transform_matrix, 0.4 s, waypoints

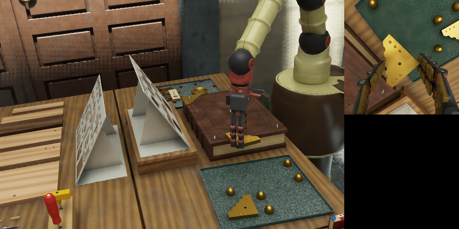R 606 279 1011, 0 1 -100, 74 67 1, 75. Base. Camera 1263 1250 1720, -34 -82 -46, -91 42 -7
matrix: -0.674 0.739 0.001 0.606 0.739 0.674 0.009 0.279 0.006 0.007 -1.000 1.011; gripper: 0.075
base: 0.000 0.000 0.000

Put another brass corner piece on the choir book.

matrix: -0.566 0.824 -0.005 0.634 0.824 0.566 0.001 0.177 0.004 -0.004 -1.000 1.006; gripper: 0.069
